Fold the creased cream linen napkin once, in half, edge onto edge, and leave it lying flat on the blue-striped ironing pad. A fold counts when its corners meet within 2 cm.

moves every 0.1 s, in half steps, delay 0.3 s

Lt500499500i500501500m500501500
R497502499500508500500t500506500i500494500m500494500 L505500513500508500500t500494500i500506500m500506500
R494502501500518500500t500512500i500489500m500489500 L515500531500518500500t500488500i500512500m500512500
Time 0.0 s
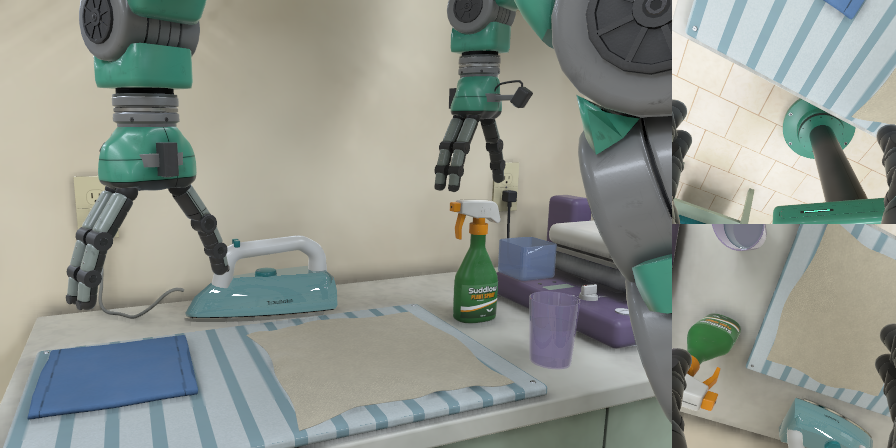C511 R556523465500600500430500429126t500425646i512574647m488574647e603445425 L458540389500600500570500571126t500575645i512426647m488426647e508458352

R490502503500528500500i500489500m500489500 L522502547500528500500t500488500i500512500m500512500
R489504501500534500500t500510499i500490499m500490499 L527504556500534500500t500490500i500511500m500511500
R489506501500536500500t500507500i500489500m500489500 L528504558500536500500t500493500i500511500m500511500
R489508501500536500500t500506500i500489500m500489500 L527506556500538500500t500495500i500511500m500511500
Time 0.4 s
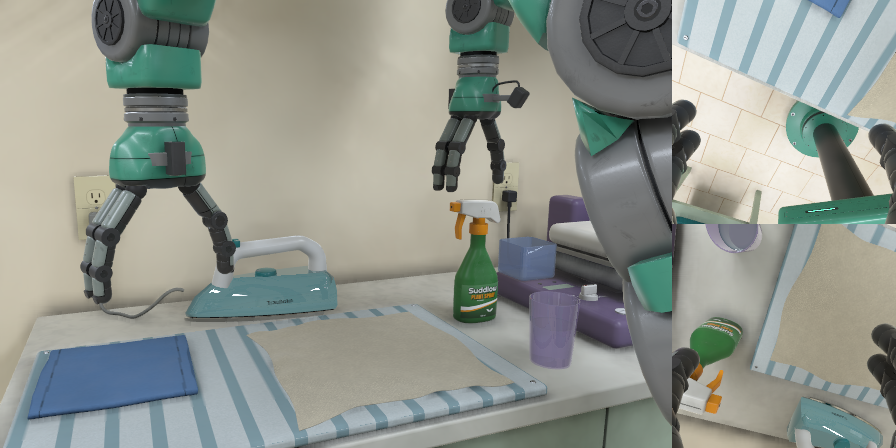C511 R555523465500600500424500435115t500433646i512566647m488566647e602445425 L460540393500600500576500565115t500567646i512435647m488435647e508458354

R489510501500538500500t500505500i500488500m500488500 L526506554500538500500t500495500i500511500m500511500
R491512500500538500500t500506500i500489500m500489500 L528506553502536499500t500494500i500511500m500511500
R491514500500538500500t500507500i500489500m500489500 L527506551502536499500t500493500i500511500m500511500
R491516500501536502500t500508500i500488500m500488500 L524508551500538500500t500492500i500511500m500511500
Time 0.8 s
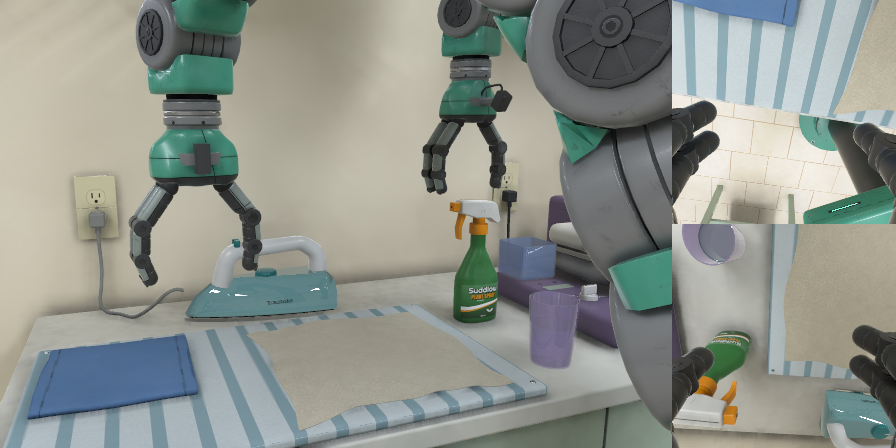C511 R552525466501600500409500458094t500442646i512553647m488553647e598445423 L466541405500600499591500542093t500558646i512448647m488448647e511460362

R491518500501536502500t500509500i500495500m500495500 L523508549500538500500t500491500i500505500m500505500
R492518502500536500500t500509500i500495500m500495500 L523510544502536499500t500491500i500505500m500505500
R492520502498538501500t500509500i500497500m500497500 L522514543502536499500t500491500i500503500m500503500
R492522502498538501500t500508500 L519514542500536500500t500492500
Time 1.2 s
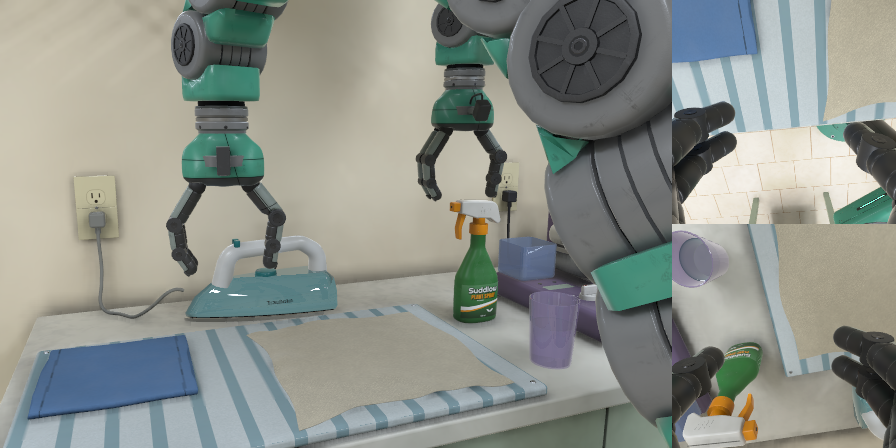C511 R550528466500600500401500484073t500450646i512540647m488540647e595446422 L471542416500600499599500515073t500550646i512460647m488460647e512463370

R494522501500536500500t500501500i500495500m500495500 L518512540500538500500t500498499i500505499m500505499
R493522499501536502500t500509499i500490499m500490499 L519510538503538501500t500491498i500510498m500510498
R493524499501536502500t500502500i500499500m500499500 L517512534503536501500t500498500i500501500m500501500
R494526501500538500500i500502500m500502500 L516514532500536500500i500498500m500498500
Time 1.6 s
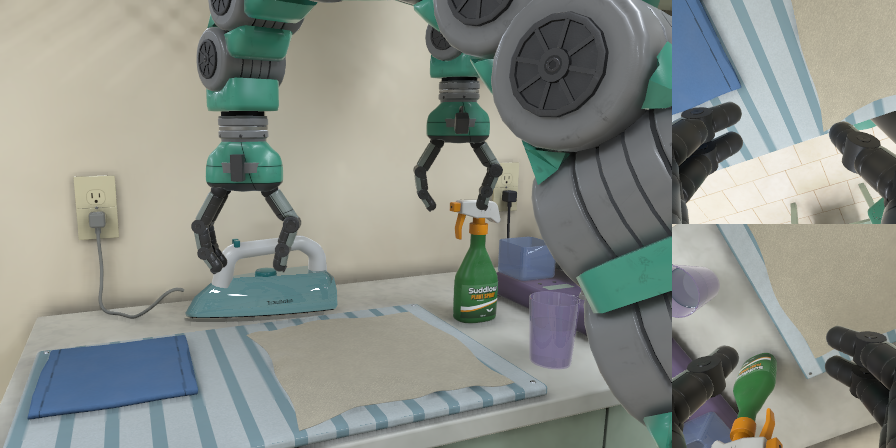C511 R549533466500600499401500512059t500460646i512537647m488537647e591448422 L476545426500600499599500488060t500540646i512463647m488463647e514466376

R494528501500538500500t500499500 L513514532500536500500i500495501m500495501
R494528501500536500500 L514516529500538500500
R496528500500536500500 L512518525500538500500
R498530501500536500500 L511518524500536500500
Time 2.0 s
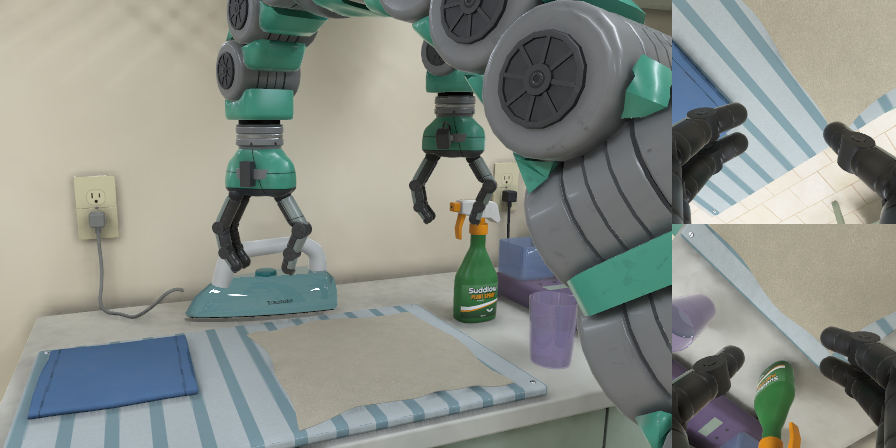C511 R547538466500600500408500539054t500463646i512534647m488534647e587450421 L479547433500600500592500462054t500537646i512466646m488466646e515468382

R498532501500538500500 L512516521500536500500
R496532500501538502500 L510516517502538499500
R496530500501536502500e477518488 L509516516502538499500
R497530502500536500500e478520490 L508516514500536500500
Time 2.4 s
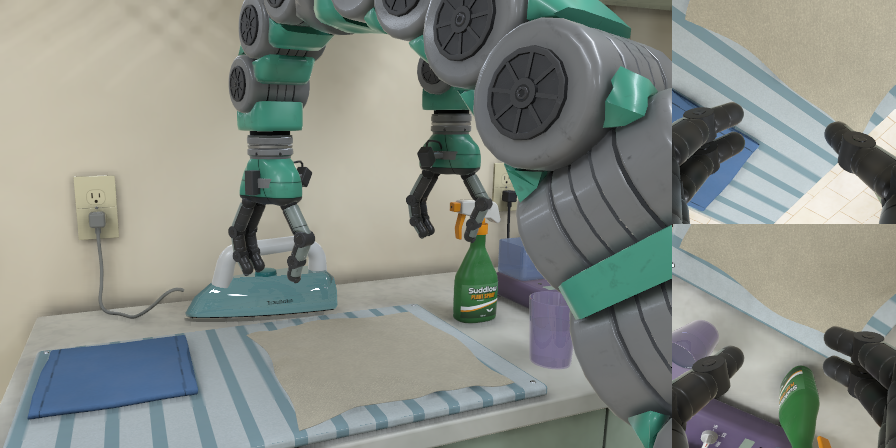C511 R546545467500600500422501562055t500463645i512535647m488535647e584453420 L482551439500600499578500438056t500537646i512464647m488464647e516471386

R498532501500538500500 L506516510500536500500
R499534498500538500500 L502518508500536500500
R499532498500534500500 L501516506501534502500
R500526500500528500500 L502514503501530502500
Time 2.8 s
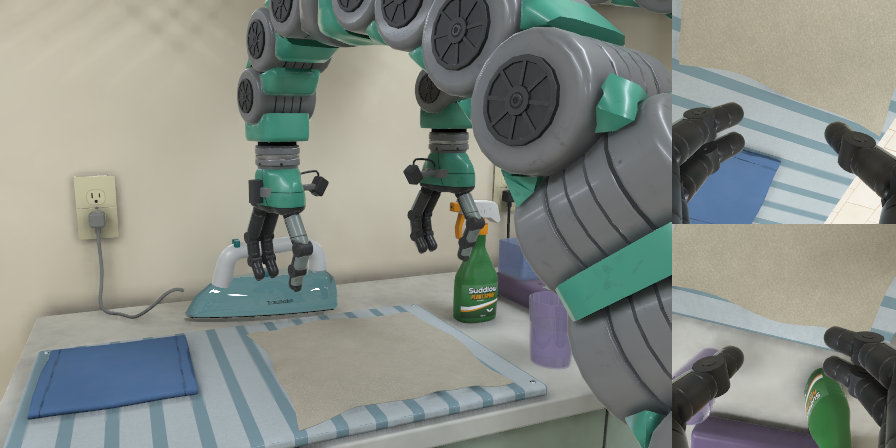C511 R545551467500600500442500581055t500463645i512535647m488535647e579457418 L484554442500600500558500419056t500537646i512464647m488464647e516473389

R500516500500518500500 L501508502500520500500
R500506500501508502500
hold
hold
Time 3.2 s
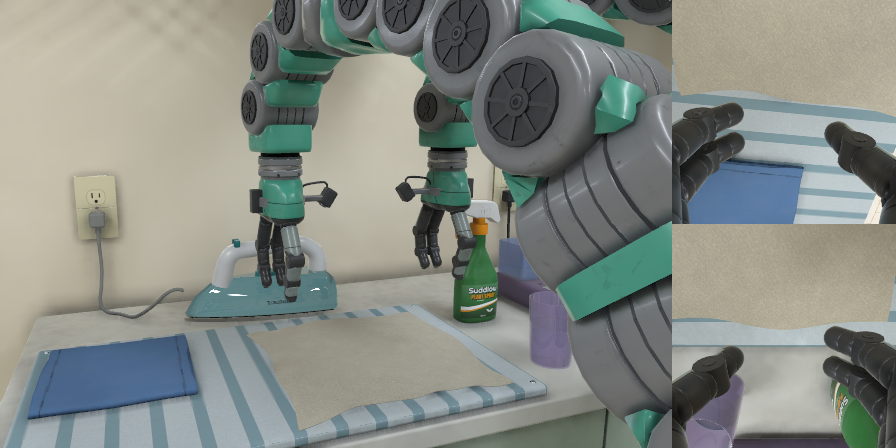C511 R546558467500600500462500593055t500463645i512535647m488535647e575461418 L484558443500600500538500407056t500537646i512464647m488464647e517475390

R499504498t500501500i500499500m500499500 L502504499
R499526489t500505500i500495500m500495500 L509528495
R500552479 L518552492502502499500
R503574477500502500500t500505500 L522572490
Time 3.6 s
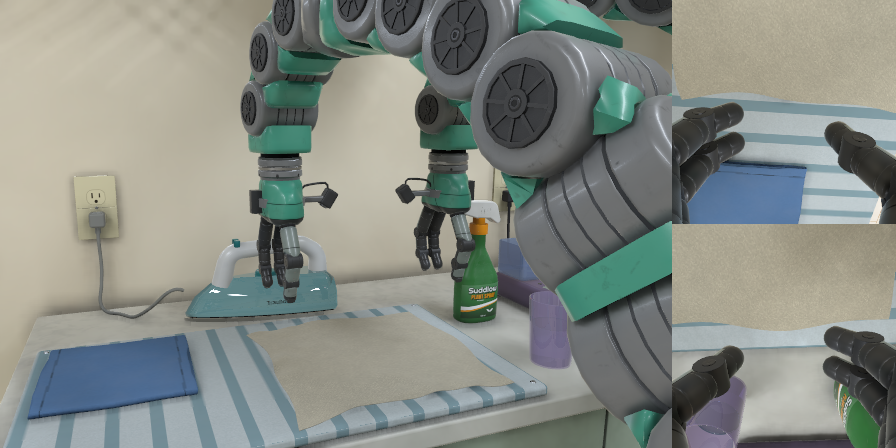C511 R545558466500600500464500593055t500463645i512535647m488535647e575461417 L484558443500600500536500407056t500537646i512464647m488464647e517475391

R504582482502502499500t500506499i500495499m500495499 L516582491501502502500
R500574488t500501500i500499500m500499500 L510576494
R502562495 L505562497
R501544497 L502542499
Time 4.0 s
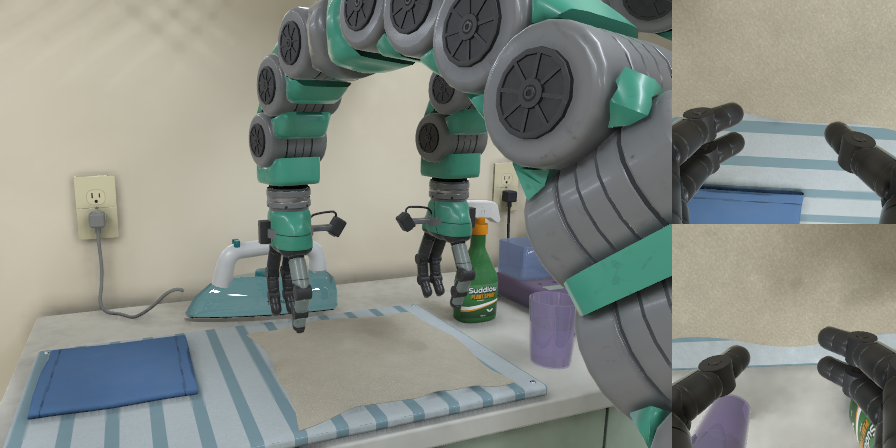C511 R545570463499600500465500594046t500468646i512531647m488531647e573465417 L488570441500600500535500406056t500537646i512464647m488464647e518477391

R500530500 L501530497
R502520499 L500520500
R502516499 L499514503
L501508502
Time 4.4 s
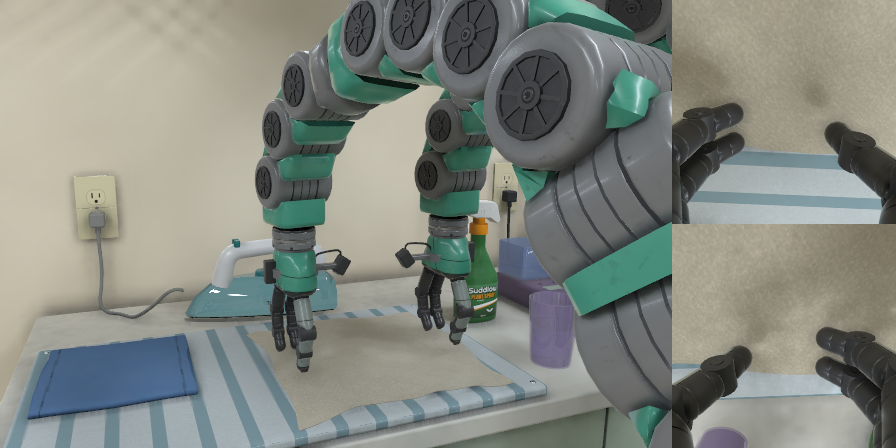C511 R546582462500600501465499594044t500469645i512530647m488530647e570471419 L489582441500600500535500406056t500537646i512464647m488464647e518482393

hold
hold
R498504501 L500504500
R498506501 L500506500
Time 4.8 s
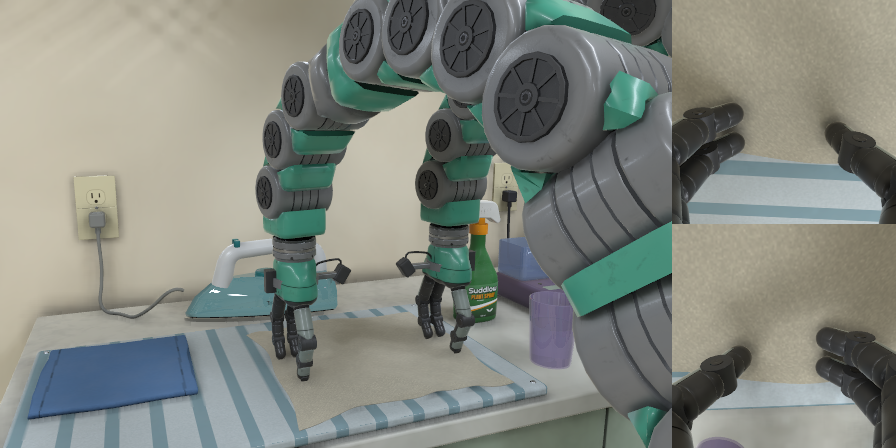C511 R546585462500600501465499594044t500469645i512530647m488530647e569472420 L488585441499600501535501406056t500537646i512464647m488464646e518484394

Lt500499499
Li500499500m500499500
Rt500501500
hold
Rt500503500i500498500m500498500 Lt500497500i500502500m500502500
R500504500t500505500i500495500m500495500 Lt500495501i500504501m500504501
L500502500
R500502500t500505500i500495500 Li500505500m500505500
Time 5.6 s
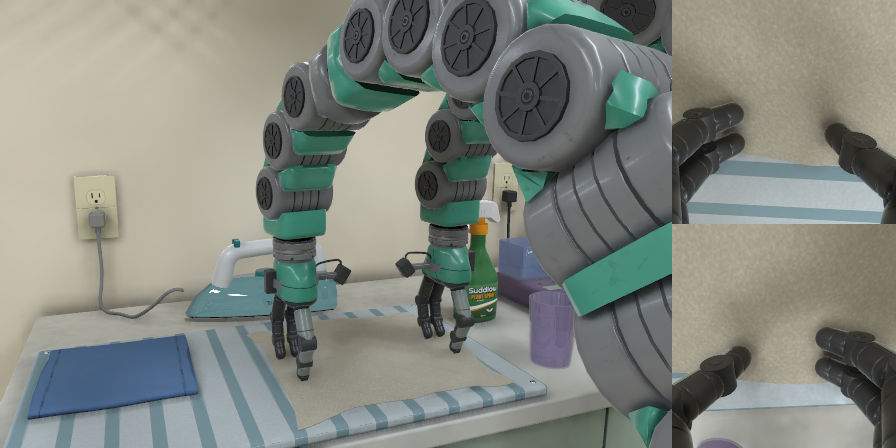C511 R546585462500600501465499594044t500469645i512530646m488530646e569473420 L488585441499600501535501406055t500537645i512465646m488465646e518484393

Rt500505500i500495500m500495500 Lt500495500i500505500m500505500
Rt500505500i500495500m500495500 Lt500494500i500506500m500505500
Rt500505500i500495500 L502502499i500505500m500505500
R500500500t500505500i500495500m500495500 Lt500494500i500505500m500505500
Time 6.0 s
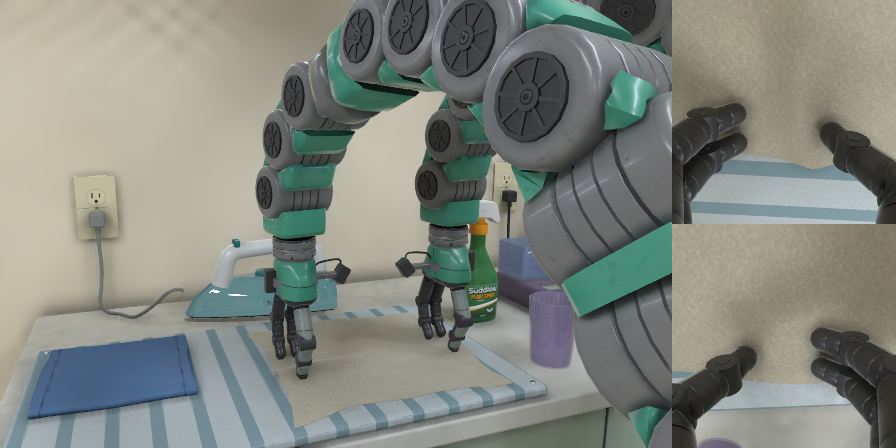C511 R546585462500600501465499594036t500473645i512526647m488526646e569472420 L488585441499600501535501406049t500533646i512467647m488467647e518484394

Rt500505500i500495500m500495500 Lt500494500i500506500m500505500
Rt500505500i500495500m500495500 Lt500494500m500505500
Rt500505500i500495500m500495500 Lt500494500i500506500m500505500
Rt500505500i500495500m500495500 Lt500494500i500506500m500505500
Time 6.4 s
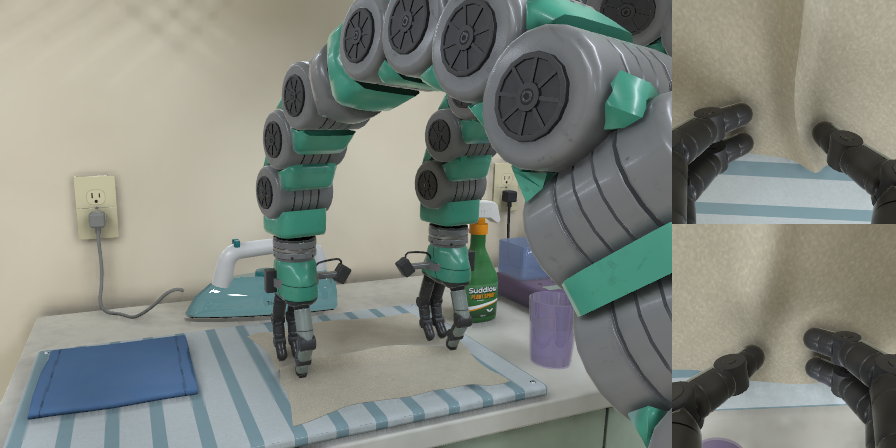C511 R546585462500600501465499594026t500479646i512521647m488522647e569472420 L489585441499600501535501406040t500528646i512471647m488471647e518484394

Rt500505500i500495500m500495500 Lt500493500i500506500m500505500
Rt500505500i500495500m500495500 Li500506500m500506500
Rt500505500i500495500m500494500 L500502500t500493500i500506500m500505500
Rt500505500i500495500m500494500 Lt500493499i500506499m500506499
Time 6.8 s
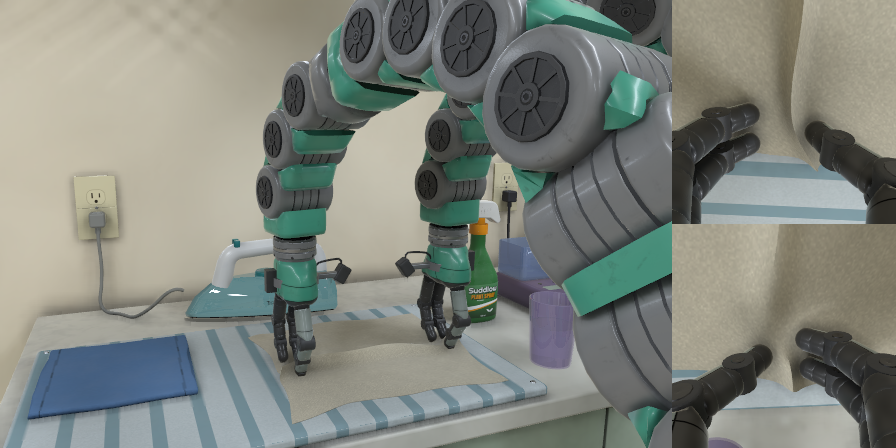C511 R546585462500600501465499594015t500484646i512515647m488518647e569472420 L489585441499600500535501406030t500523646i512476647m488476647e518484394

Rt500506500i500495500m500494500 Lt500493499i500507499m500506499
Rt500506500i500494500m500493500 Lt500493499i500506499m500505500
Rt500506499i500494499m500493499 Li500505500m500504501
Rt500507499i500493499m500493499 L498500501t500495500i500505500m500504500
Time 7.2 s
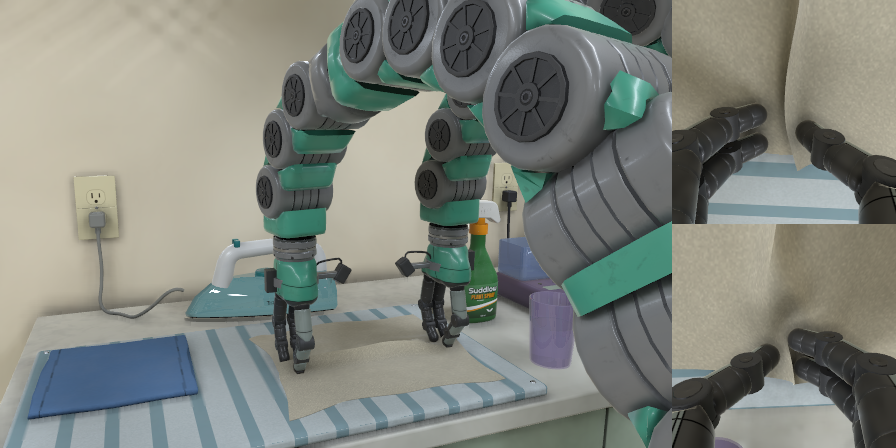C511 R546585462500600501465499594006t500489646i512510647m488514647e569472420 L489585441500600500535501406017t500516646i512481647m488482647e518484394

Rt500502499i500492499m500492499 Lt500495500i500504500m500505500
Ri500497499m500493499 Lt500495500i500505500m500506500
Rm500493499 Lt500494500i500505500m500505500
Rt500504498i500495497m500497498 Lt500499499i500505500m500506500
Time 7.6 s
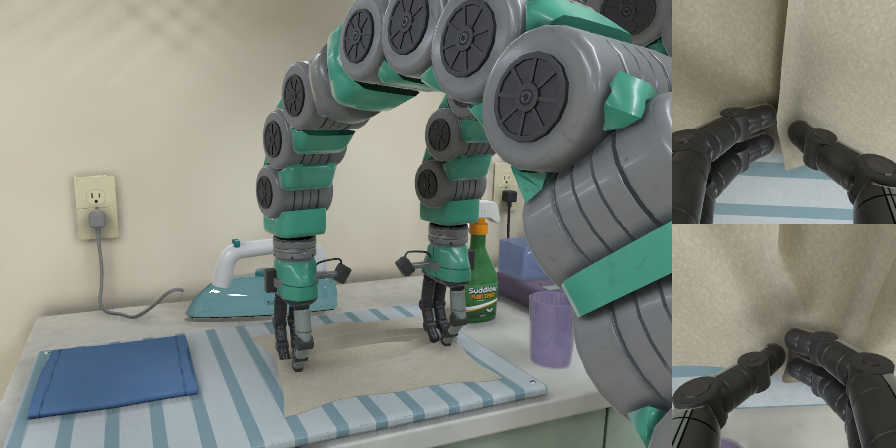C511 R546585462500600501465499594000t500493646i512508648m488509647e569472420 L489585441499600500535501406007t500511646i512487647m488487647e518484394

R502498499t500508497i500492497m500495497 L500498500i500506499m500507499
R502492499t500511495i500490496m500493496 L500492500i500507499m500506499
R500484500t500511495i500490496m500492496 L500482500m500506499
R500478500i500492497 L500476500i500506499m500506499
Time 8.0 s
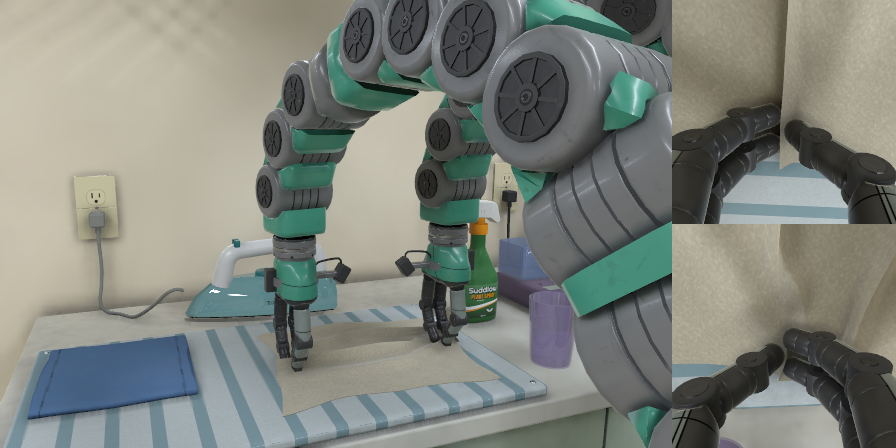C511 R546585462500600501465499594000t500492646i512507647m488506648e569472420 L489585441500600500535500406001t500509646i512491647m488492647e518484394

R500470500 L498468501t500498499i500507499
R502462499 L500462500t500494498i500504498m500503498
R500458500 L501460497499500498500t500490496i500506497m500505497
R498458501 L501460497t500487495i500508496m500507496
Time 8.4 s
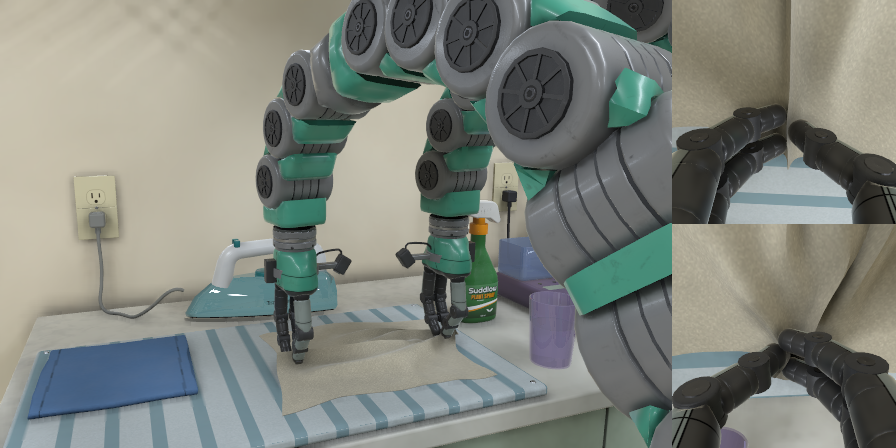C511 R546581462500600501465499594000t500493646i512504647m488505647e570471419 L489580441499600501535501406000t500512646i512494647m488496647e519482393

R498464501 L498464501
R500472500497500499500 L498472501
R500484500 L500484500
R500494500
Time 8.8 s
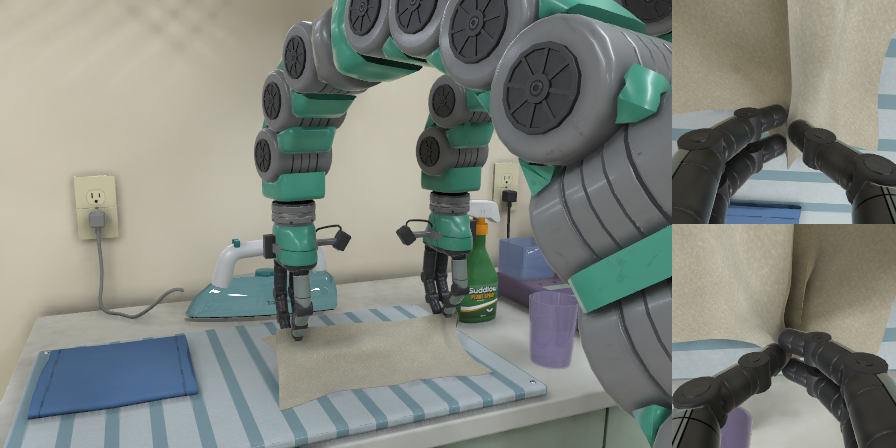C511 R546572462500600501465499594000t500493646i512504647m488505647e572467416 L489572441500600500535501406000t500511646i512494647m488495647e519478391

hold
hold
hold
R501478497 L501478497
R503456494 L503456494
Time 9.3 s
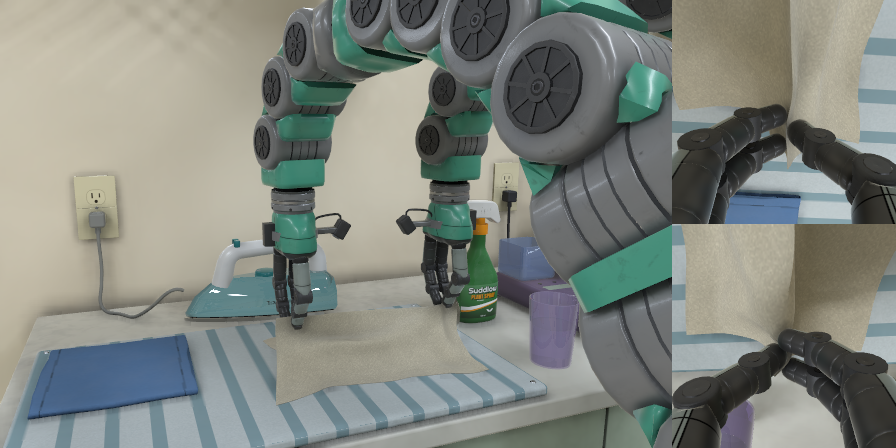C511 R546569462500600500465500594000t500493646i512504647m488505647e573465416 L489569441500600500535500406000t500511646i512494648m488495647e520477390

R507440484 L505440484
R511434475e521476456 L509436472
R515436462 L514436460
R520446450 L518442451
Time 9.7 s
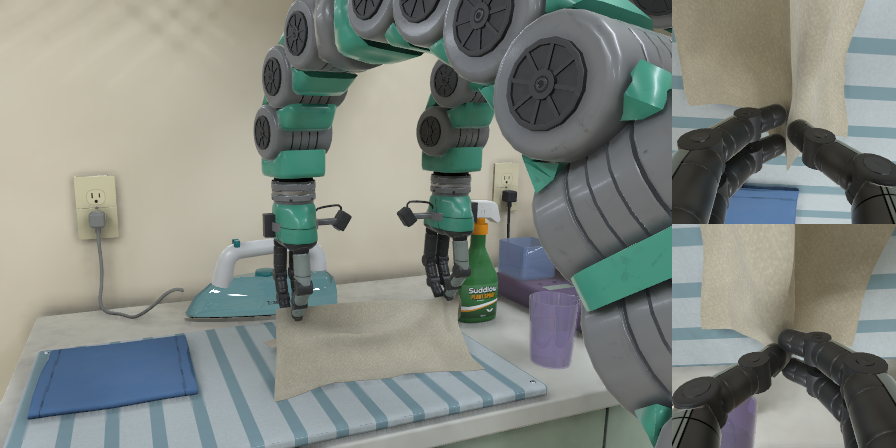C511 R546564461500600500465500594000t500493646i512504647m488505647e575463414 L489564440500600501535501406000t500511646i512494648m488495647e520474389

R523456443 L520454443
R522466442 L520466443
R518476451 L518472451
R513486463 L513482463
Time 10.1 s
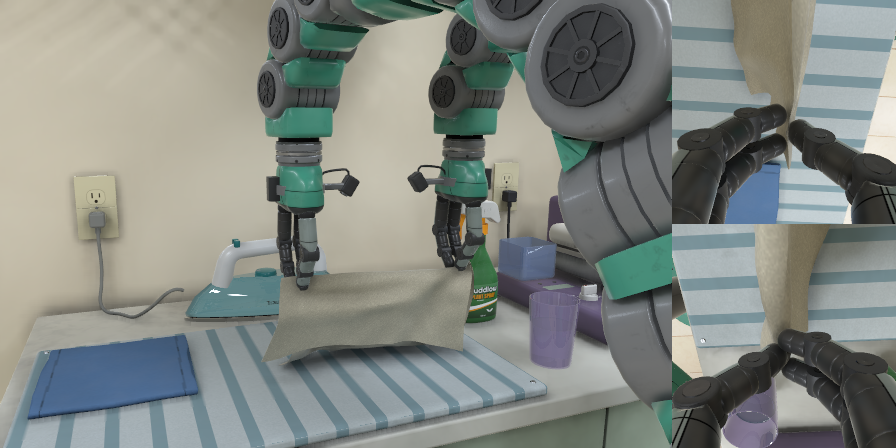C511 R549551453499600501465499594000t500493646i512504647m488505647e581458403 L492551432500600501535501406000t500511646i512494648m488495647e525466380

R509494479 L507492480497500499500
hold
hold
L500500500
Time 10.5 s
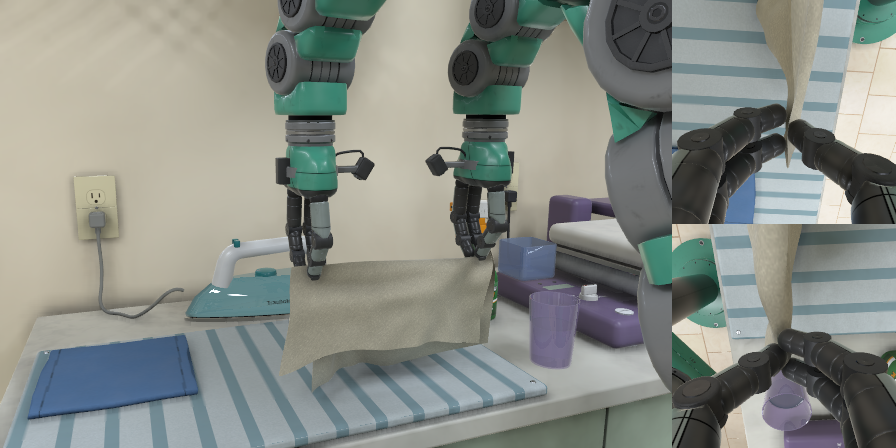C511 R553545443499600501465499594000t500493646i512504647m488505647e587456392 L495545422500600501535501406000t500510646i512494648m488495647e529459370

hold
hold
R495506512 L496506509
R490514527 L490514524
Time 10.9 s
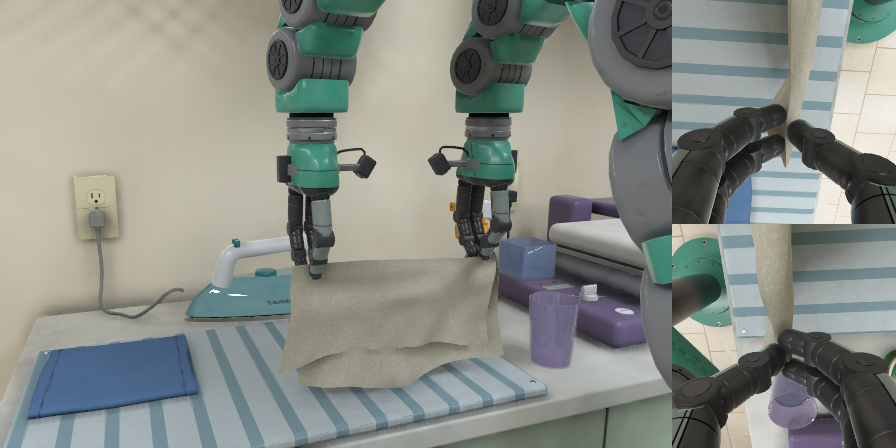C511 R553545442500600500465500594000t500493646i512504647m488505647e587456391 L496545421500600500535500406000t500510646i512494648m488495647e530459370

R485524538 L485522538
R483530547 L481530548
R483534551 L481538552
R483538551 L482538549
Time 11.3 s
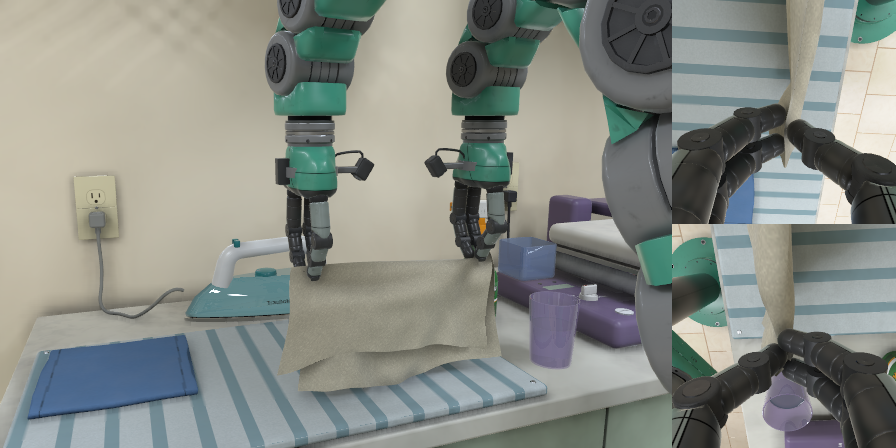C511 R552546445500600500465500594000t500493646i512504647m488505647e585456394 L495546423500600500535500406000t500510646i512494648m488495647e528460372

R482542549 L483540547
R483542547 L483544547
R484544546 L483542547
R484546546 L483544547
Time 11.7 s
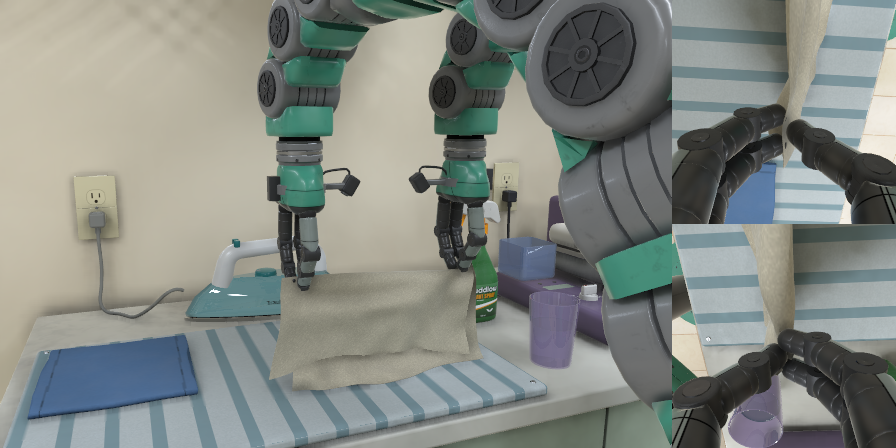C511 R548553455500600499465501594000t500494646i512504647m488505647e579459406 L491553434500600499535499406000t500510646i512494648m488495647e523468382

R484546546 L483548544
R485546543 L483548544
R484548541 L483548542
R484548541 L484548541
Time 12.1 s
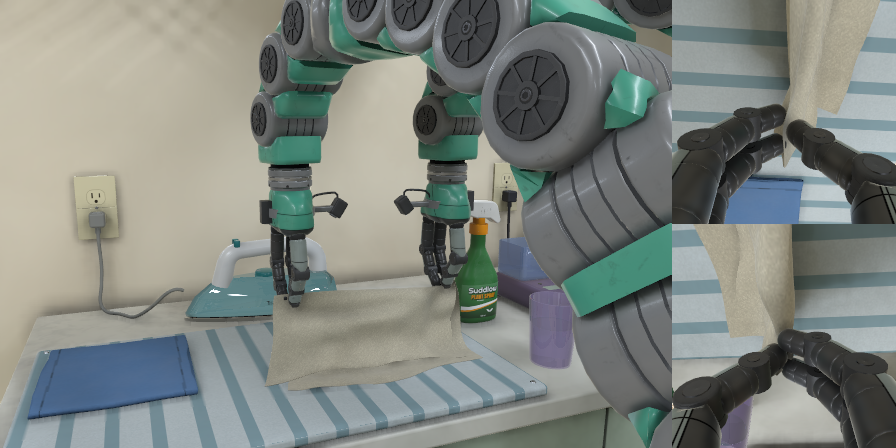C511 R545563465501600499465501594000t500494646i512504647m488505647e573463417 L487563444500600499535499406000t500510646i512494648m488495647e518476392

R486548540 L486548540
R488550539 L487550537
R487544535 L487544533
R490534527 L490536527
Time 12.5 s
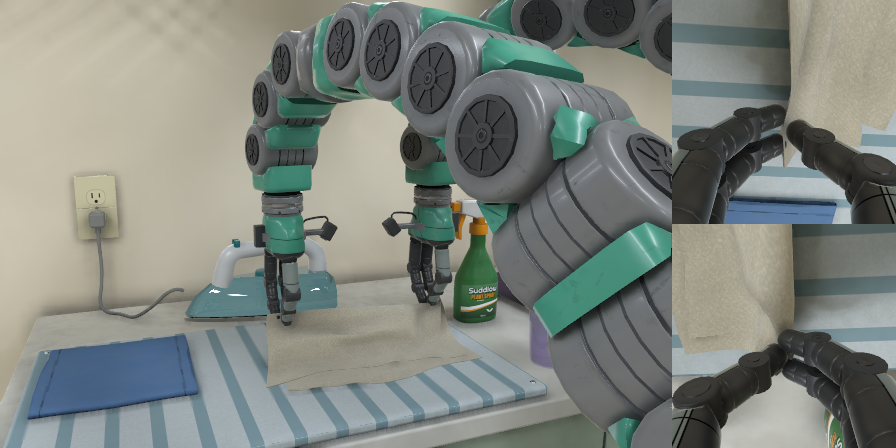C511 R541573474501600499465501594000t500494646i512504647m488505647e568469428 L484573453500600499535499406000t500510646i512494648m488495647e514486400

R493522516 L494524515
hold
L498500501
hold
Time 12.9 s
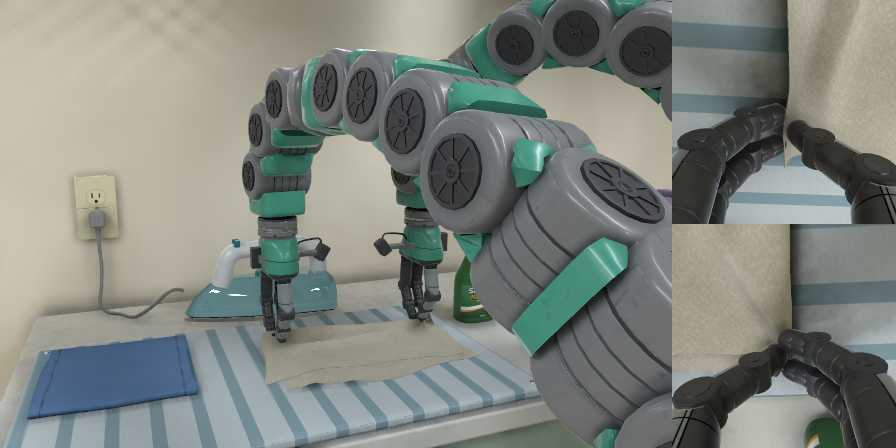C511 R539582481500600499465501594000t500494646i512504647m488505647e564475437 L481582460500600499535499406000t500510646i512494648m488495647e510495407

hold
hold
R499500503t500508496i500494497m500494497 L499500503t500491496i500507496m500507497
R498500505t500499499i500503499m500503499 L498500505t500499498i500498498m500498499
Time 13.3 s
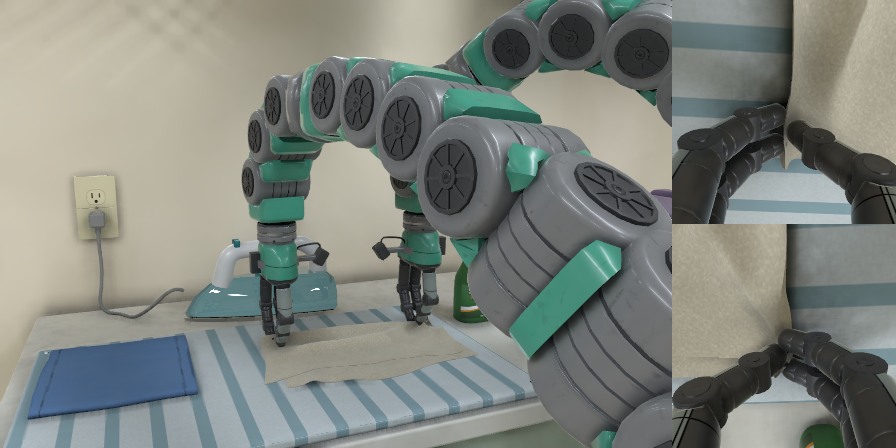C511 R538583482500600500465500594000t500494646i512504647m488505647e564475438 L481584461500600500535500406000t500510646i512494648m488495647e510496408

R498500508t500486500i500516500m500515500 L498500508t500511499i500486499m500486499
R497500511t500480500i500517499m500518500 L496500509t500517499i500483499m500483499
R496500514t500481500i500519500m500518500 L494500513t500517500i500482500m500481500
R494500515t500489500i500512500m500511500 L493498516t500510500i500489500m500488500
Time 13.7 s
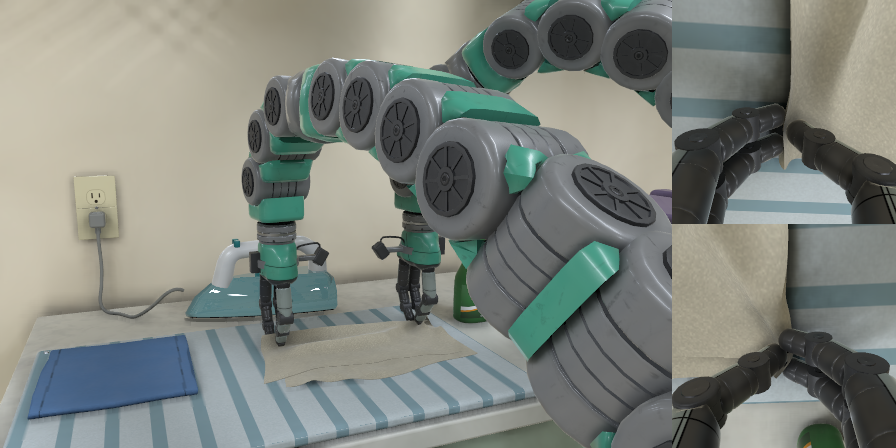C511 R538583482500600500465500594000t500493645i512505646m488507646e564476438 L481584461500600500535500406000t500510645i512493647m488493647e510497408

R494500515 L495498516t500503500
R495498516 L494500515m500498500
R494496517 L494500517
R493492516 L494492517
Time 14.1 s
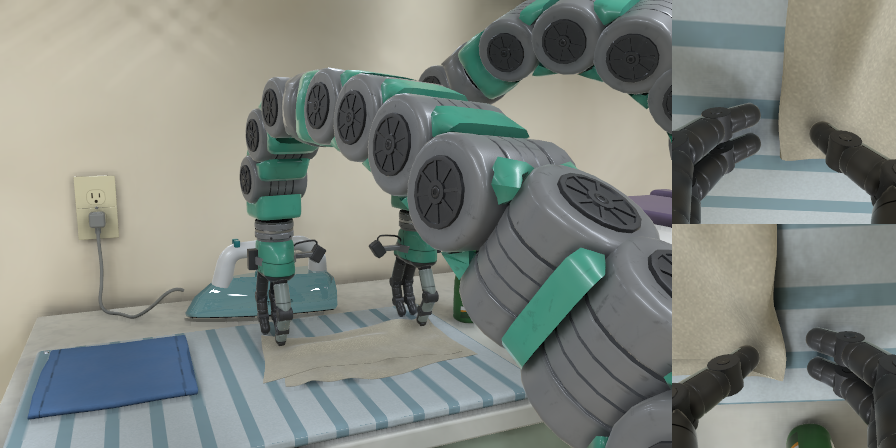C511 R537583485500600500465500594034t500474645i512524646m488525646e563476441 L479583464500600500535500406035t500527645i512475646m488475646e509499410

R495482512 L495482512
R498470508 L498470504
R502456499 L498456497
R508446491 L500446488
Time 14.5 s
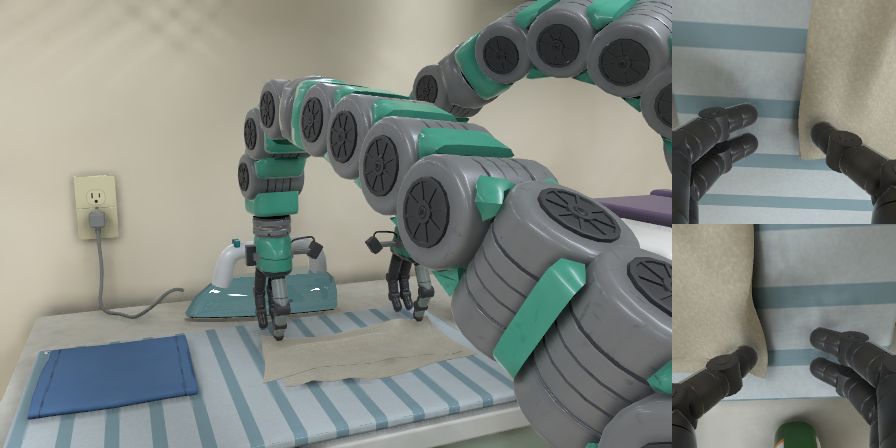C511 R536582489500600500465500594036t500473645i512526646m488526646e563477444 L478582468500600500535500406036t500527645i512474646m488474646e507503412

R518440476 L505440472
R523440464 L509438458
R526446453e524468441 L511442446
R528452445 L514452439
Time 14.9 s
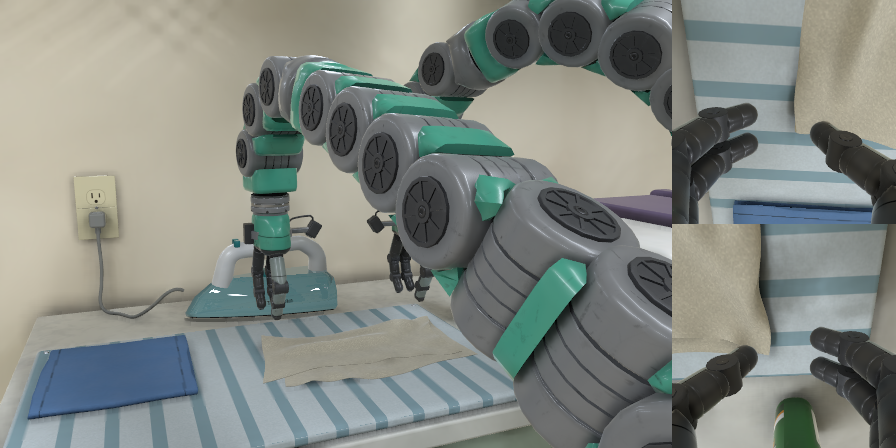C511 R537572488500600500465500594036t500473645i512526646m488526646e566472441 L478572466500600500535500406036t500527645i512474646m488474646e507499411

R527462443 L516462438
R523474448 L513472446
R519482457 L512480456
R513490467 L511490466
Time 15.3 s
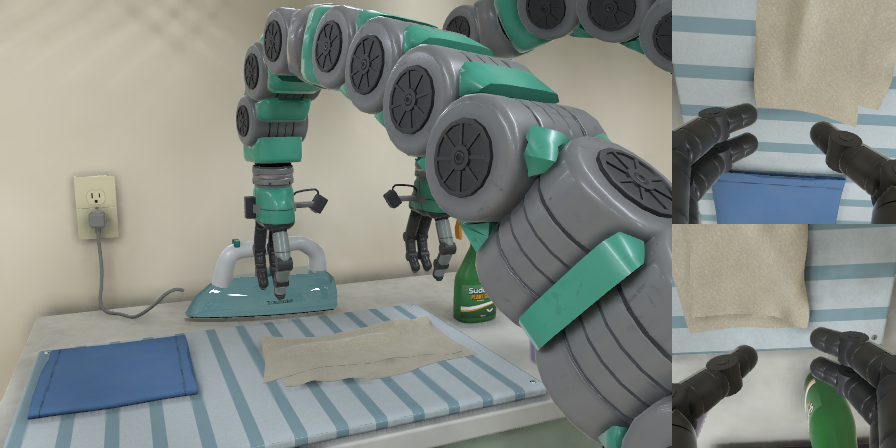C511 R543561477499600501465499594036t500473645i512526646m488526646e572465429 L481561454500600500535500406036t500527645i512474646m488474646e511485401

R507496480 L507494480
L502498495
hold
hold
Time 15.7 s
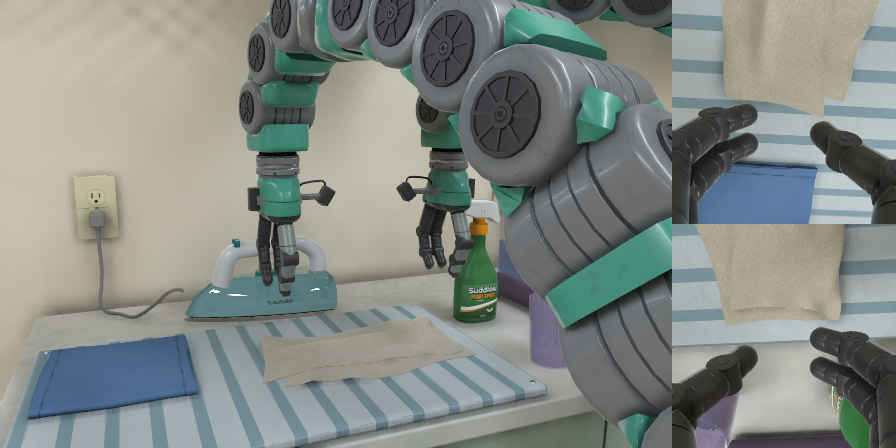C511 R547557469500600500465500594036t500473645i512526646m488526646e576461420 L483557446500600500535500406036t500527645i512474646m488474646e515477393

R491518492 L501520497
R482540480 L502542496
R478558473 L504560495
R481568474 L504568495
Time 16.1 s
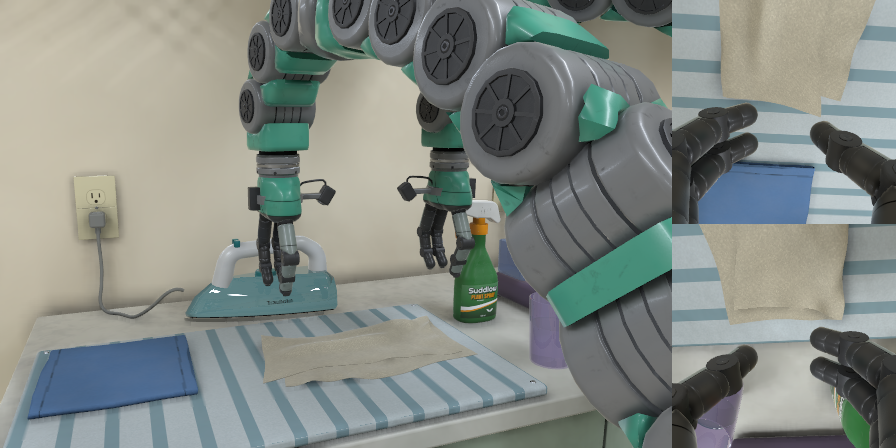C511 R546558468500600500465500594036t500473645i512526646m488526646e576461419 L483557445500600500535500406036t500527645i512474646m488474646e516476393

R485574481 L502570496
R490570487 L502568496
R494554494 L500554500
R498540497 L500542500
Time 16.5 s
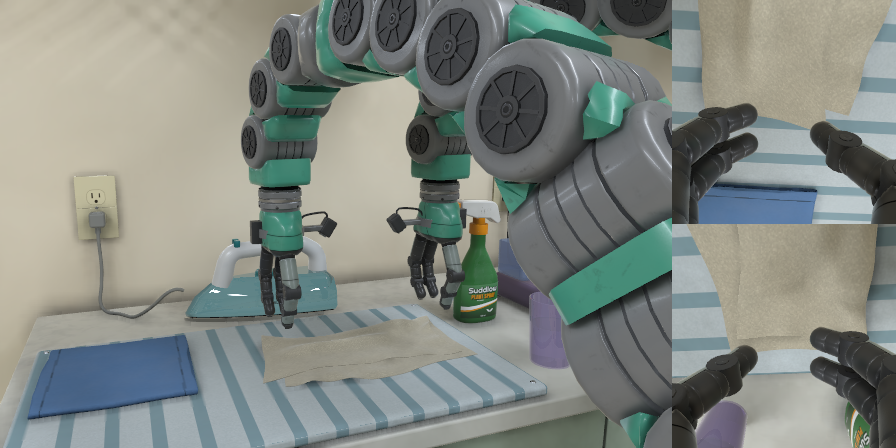C511 R542571463500600500465500594036t500473645i512526646m488526646e571466418 L484571445500600500535500406036t500527645i512474646m488474646e516480394

R499528498 L502530499
R500520500 L502520499
R500516500 L500514500
R500512500 L500512500
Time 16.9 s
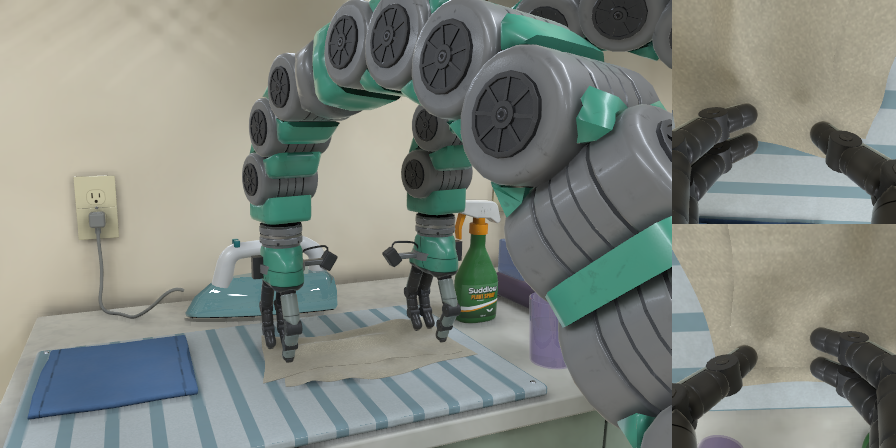C511 R541582462500600500465501594036t500473645i512526646m488526646e566472420 L484582444500600500535499406036t500527645i512474646m488474646e515485396

R504508500 L507508496
R511504499 L514504492
R513502499 L519504489
R515502498 L519504489t500501501
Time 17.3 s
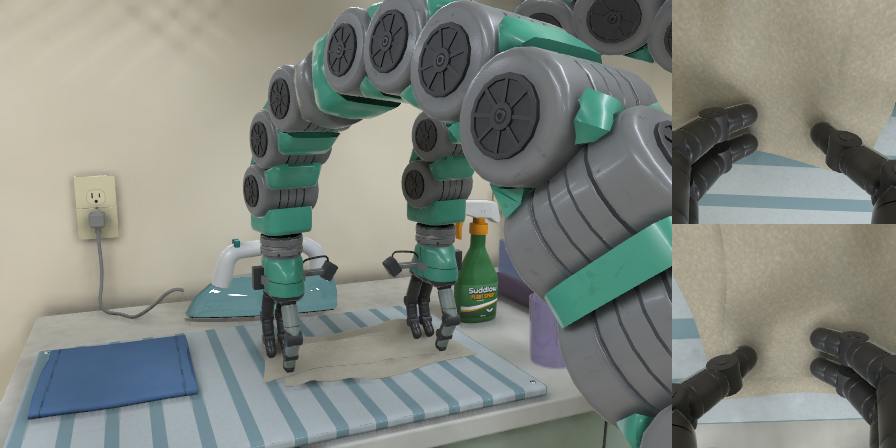C511 R541585462500600500465500594036t500473645i512526646m488526646e566474421 L484585444500600500535500406036t500527645i512474646m488474646e514487396

R515504498m500500501 L519504489
R515502498 L519504489t500502501i500501501
R513502499 L519504489
R513504499 L517504490t500503501m500501501
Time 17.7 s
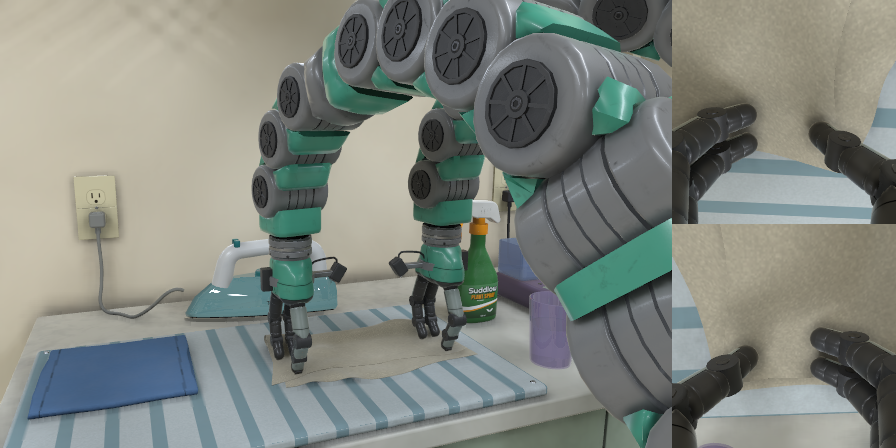C511 R544585462500600500465500594036t500473645i512526646m488526646e567473421 L488585442500600500535500406035t500526645i512473646m488474646e517485395

L512504493t500503501i500502500
R505502502 L505502497t500503501
R503490501 L502490499t500503501i500502500
R503474501 L500476500
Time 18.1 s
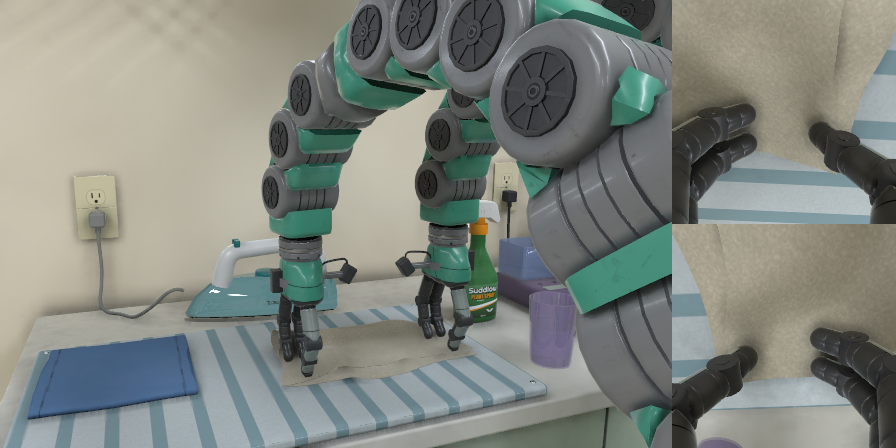C511 R546585462500600500465500594036t500473645i512526646m488526647e569472421 L491585440500600500535501406036t500526645i512473647m488473647e520483393

R502456503 L497456502t500501500i500500499
R501442506 L491440505t500499499m500500499
R501432511 L486430508i500499500
R500428516e512474489 L483430510
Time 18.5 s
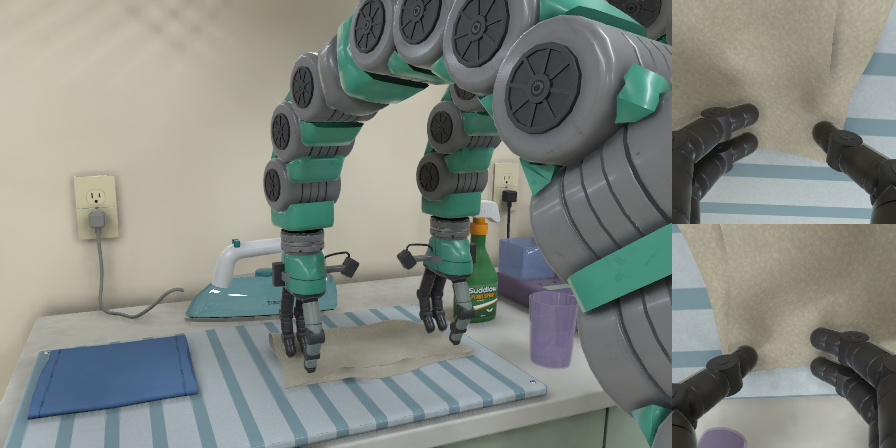C511 R546581462500600500465500594036t500473645i512526646m488526647e570471420 L492581440500600500535500406037t500529646i512475647m488474647e521482393

R500432521 L477432516t500499500
R499440523 L473442518
R498454522 L475454517
R501468518 L480468514
